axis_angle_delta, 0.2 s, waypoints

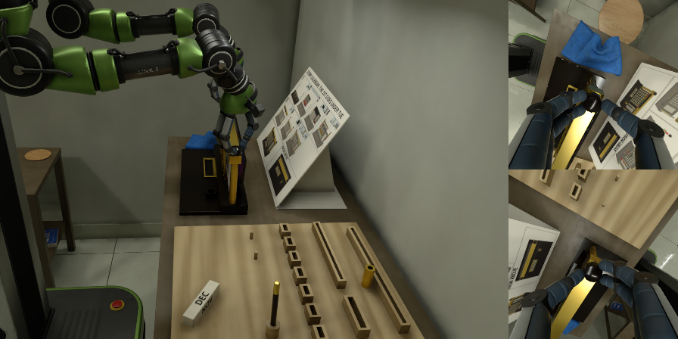R 503 -95 986, 0 0 -100, -83 -55 0, 20, tips 0 -21 144, 12 17 146, -12 16 146. L 507 225 986, -1 0 -100, 95 31 -1, 20, tips 0 20 144, 12 -17 146, -12 -17 146. Base. Camera 386 -996 1423, 16 86 -48, 99 -14 7

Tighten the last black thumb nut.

right position: 0.1 -0.1 -0.1; rotation: 0.00 0.00 1.00 30.0; gripper: 2.3; thumb: 0.0 -0.1 0.0; index: 0.0 0.1 0.0; middle: 0.0 0.2 0.0
left position: 0.0 0.1 -0.1; rotation: 0.00 0.00 1.00 30.0; gripper: 2.3; thumb: 0.0 0.1 0.0; index: 0.0 -0.2 0.0; middle: 0.0 -0.1 0.0
base: 0.0 0.0 0.0
